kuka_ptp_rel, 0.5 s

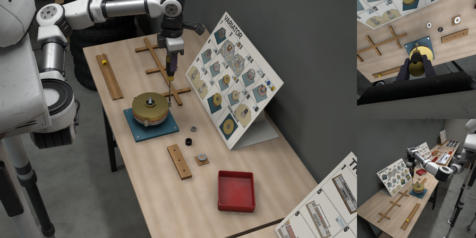R joints -82 101 74 107 74 102 159, 646 212 1086, 0 0 -100, -11 -99 0, 31. Torso joints 668. Base. Camera 248 -831 1982, 26 64 -72, 93 -36 3

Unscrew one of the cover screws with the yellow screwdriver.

PTP_REL {A1 -0.01, A2 -0.44, A3 0.56, A4 0.37, A5 0.52, A6 -0.44, A7 -0.13}
GRIP(0.3)
